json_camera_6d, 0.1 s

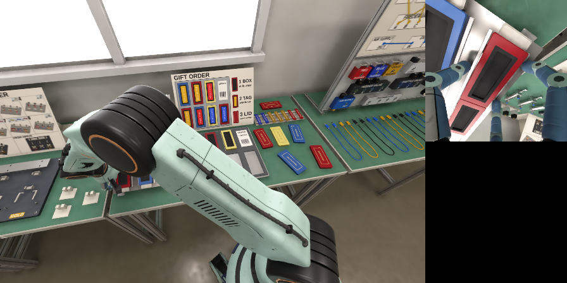R -385 130 708, -7 27 96, -98 15 -12, 92, tips 0 -53 146, 47 27 147, -47 27 146. Base. Head -34 51. Camera 1525, 0 -63 -77
{"arm": {"position": [-0.385, 0.130, 0.708], "rotation": [0.172, 0.951, -0.257, -0.982, 0.146, -0.117], "gripper": 0.092, "thumb": [0.000, -0.053, 0.146], "index": [0.047, 0.027, 0.147], "middle": [-0.047, 0.027, 0.146]}, "base": [0.000, 0.000, 0.000], "head": [-0.588, 0.886]}

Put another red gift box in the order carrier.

{"arm": {"position": [-0.385, 0.130, 0.708], "rotation": [0.172, 0.951, -0.258, -0.982, 0.146, -0.116], "gripper": 0.072, "thumb": [0.000, -0.048, 0.146], "index": [0.036, 0.021, 0.147], "middle": [-0.037, 0.021, 0.146]}, "base": [0.000, 0.000, 0.000], "head": [-0.588, 0.886]}
